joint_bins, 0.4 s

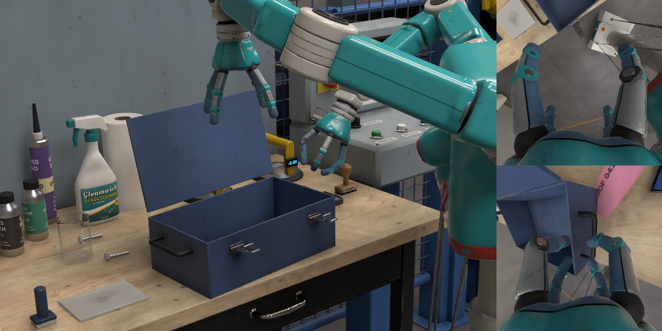R joints 46 104 -69 131 -99 28 46, 380 -363 1059, 45 35 -83, -89 9 -45, 37, tips 0 -26 123, 24 0 123, 0 24 122, -24 0 123. L joints 112 23 -76 57 -68 104 -59, 486 25 1289, -5 4 -100, -47 -88 -1, 126, tips 0 73 123, 73 0 123, 0 -73 123, -73 0 123. Torso joints 579. Camera 247 1449 1650, 15 -94 -31, -99 -15 -3

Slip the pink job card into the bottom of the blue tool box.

112 128 118 126 121 106 115 82 128 128 128 128 128 128 128 128 128 128 128 128 128 128 128 128 128 128 128 255 128 128 128 128 128 128 128 128 128 128 128 128 128
